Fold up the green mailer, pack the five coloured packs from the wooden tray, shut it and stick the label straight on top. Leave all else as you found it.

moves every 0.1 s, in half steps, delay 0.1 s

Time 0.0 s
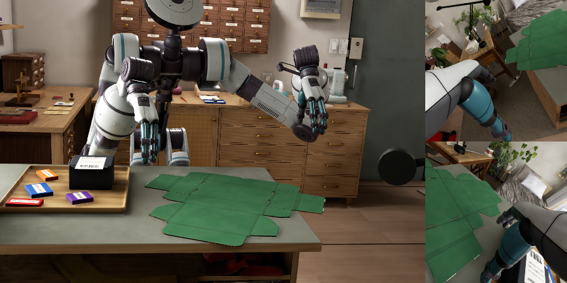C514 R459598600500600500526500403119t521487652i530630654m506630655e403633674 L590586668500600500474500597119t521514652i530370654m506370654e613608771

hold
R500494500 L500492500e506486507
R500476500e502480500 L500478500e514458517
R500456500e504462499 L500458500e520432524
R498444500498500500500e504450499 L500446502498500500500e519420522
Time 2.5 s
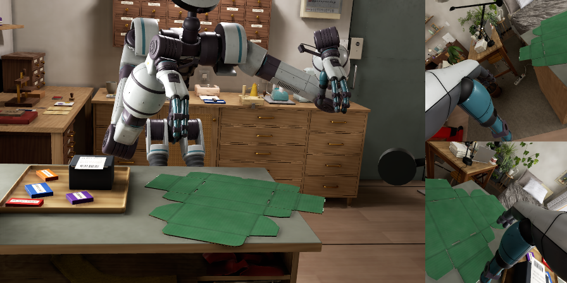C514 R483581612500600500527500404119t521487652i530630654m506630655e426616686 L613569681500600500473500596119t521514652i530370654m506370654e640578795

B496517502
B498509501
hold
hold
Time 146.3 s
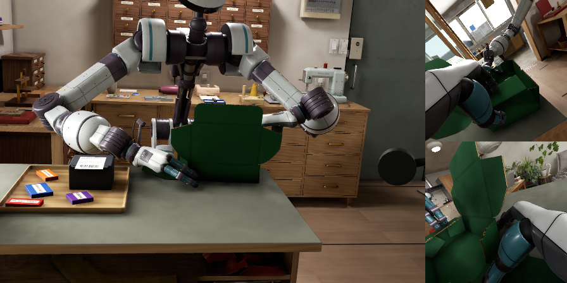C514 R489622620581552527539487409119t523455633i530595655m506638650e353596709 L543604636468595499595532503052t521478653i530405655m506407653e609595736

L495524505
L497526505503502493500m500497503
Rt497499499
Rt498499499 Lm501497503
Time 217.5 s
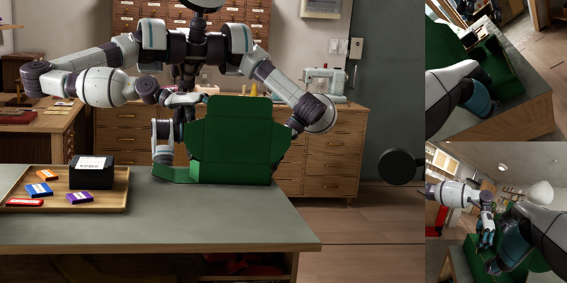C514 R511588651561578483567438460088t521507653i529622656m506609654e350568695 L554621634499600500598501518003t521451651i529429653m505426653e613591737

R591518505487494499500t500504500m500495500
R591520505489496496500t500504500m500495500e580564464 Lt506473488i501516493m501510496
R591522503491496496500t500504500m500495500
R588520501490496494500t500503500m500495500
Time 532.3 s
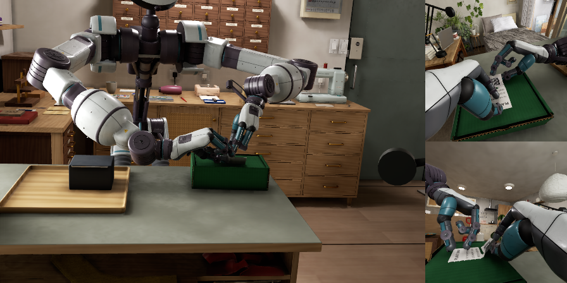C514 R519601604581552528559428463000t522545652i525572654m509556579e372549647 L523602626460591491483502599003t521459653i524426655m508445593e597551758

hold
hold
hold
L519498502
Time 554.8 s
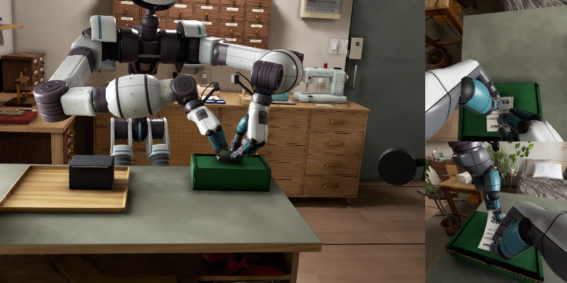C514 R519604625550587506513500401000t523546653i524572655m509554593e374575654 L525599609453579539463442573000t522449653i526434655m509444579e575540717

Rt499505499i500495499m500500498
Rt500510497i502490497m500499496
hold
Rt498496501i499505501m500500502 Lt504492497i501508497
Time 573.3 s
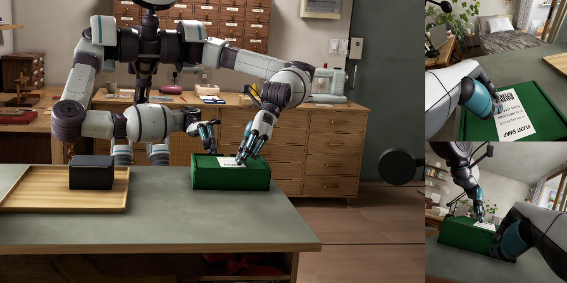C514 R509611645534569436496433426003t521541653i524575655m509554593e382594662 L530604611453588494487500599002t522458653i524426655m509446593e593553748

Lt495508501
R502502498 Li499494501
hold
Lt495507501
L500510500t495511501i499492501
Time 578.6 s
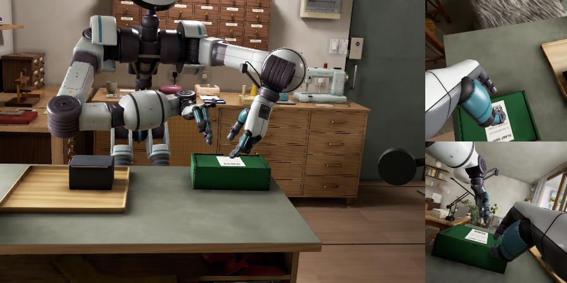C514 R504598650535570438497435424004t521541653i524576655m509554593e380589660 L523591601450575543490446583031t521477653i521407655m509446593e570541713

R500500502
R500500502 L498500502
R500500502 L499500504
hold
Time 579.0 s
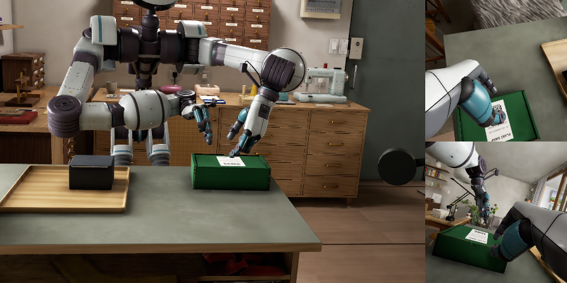C514 R504598650535570438497435424004t521541653i524576655m509554593e380589660 L522591602450575543490446583031t521477653i521407655m509446593e571541713

hold
hold
hold
R478474494514496499500t500496500i499504500 L526482533485500497500t500502500i500499500
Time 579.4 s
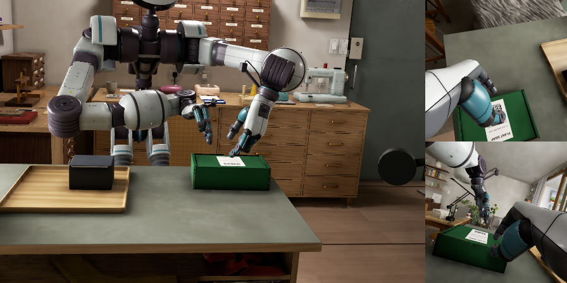C514 R504597650535570438497435424004t521541653i524576655m509554593e380589660 L523590602450575543490446583031t521477653i521407655m509446593e571541713

R457448491529492500500t500492500i499507500e443472490 L550464569470500494500t500505500i500495500
R446434489535488501500t500489500i498510500e426462487 L570448597461500492500t500508500i500492500
R449440491535488501500t500489500i498511500e424464490 L567450600462500494500t501508500i500491500
R445448481536488498500t500489500i498511500e423468496 L568456596462500494500
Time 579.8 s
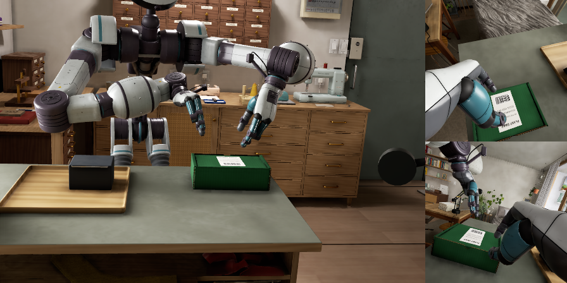C514 R495587649538582458503453412019t521530653i522586655m509554593e367583658 L534582618454586523487468594041t521484653i521399655m509446593e590539739

R444448475536488498500t500489500i499511500e424464498 L564460589464502493500t500503500
R449454480535488499500t500488500i499511500e433466500 L561464583466502495500
R458458486531490500500t501489500i500511500 L557466576471502496500
R470468492525492501500t500492500i500507500 L546474560477500497500
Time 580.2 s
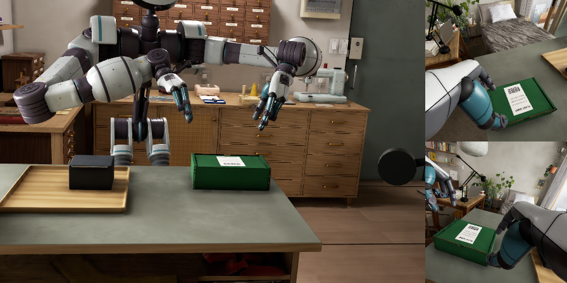C514 R485578646542589482510475404039t521517653i521599655m509554593e353577658 L547575633459591501487493599046t521487653i521397655m509446593e601539768

R480478492516494501500 L529484541485500499500
Rt500498500 L514494519492500502500
L505500505498502500500
R500500498
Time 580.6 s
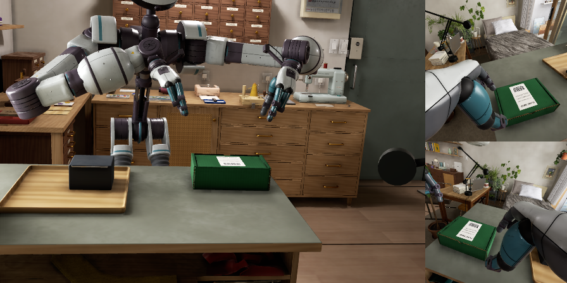C514 R482575646542590489513482402045t521513653i521603655m509554593e350575658 L551573639460591494487501599046t521487653i521397655m509446593e603539777

L500500498
hold
hold
hold
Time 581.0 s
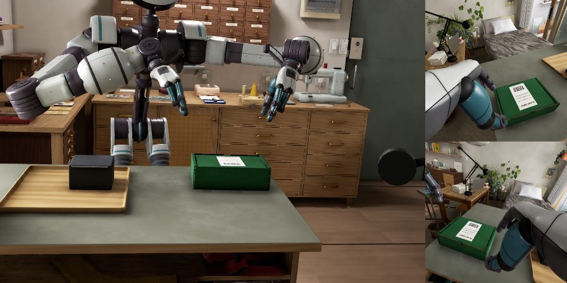C514 R482575646542590489513482402046t521512653i521603655m509554593e350575658 L551572639460591495488500599046t521487653i521397655m509446593e602539777

L502500498
hold
hold
hold
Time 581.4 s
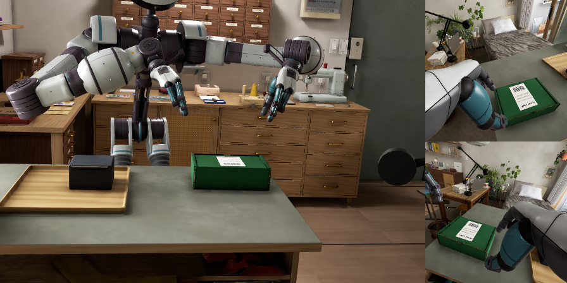C514 R482575646542590489513482402046t521512653i521603655m509554593e350575658 L551572638460591495488500599046t521487653i521397655m509446593e602539777

hold
hold
hold
hold
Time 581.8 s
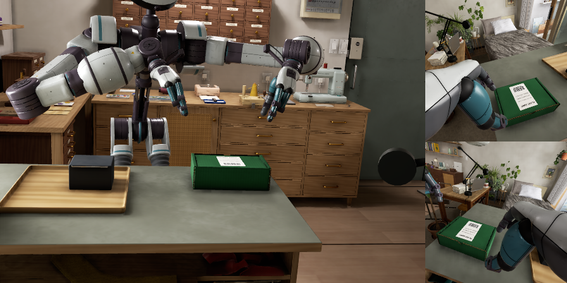C514 R482575646542590489513482402046t521512653i521603655m509554593e350575658 L551572638460591495488500599046t521487653i521397655m509446593e602539777

hold
hold
hold
hold
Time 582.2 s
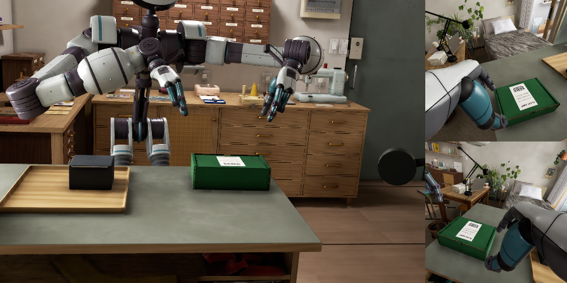C514 R482575646542590489513482402046t521512653i521603655m509554593e350575658 L551572638460591495488500599046t521487653i521397655m509446593e602539777

done
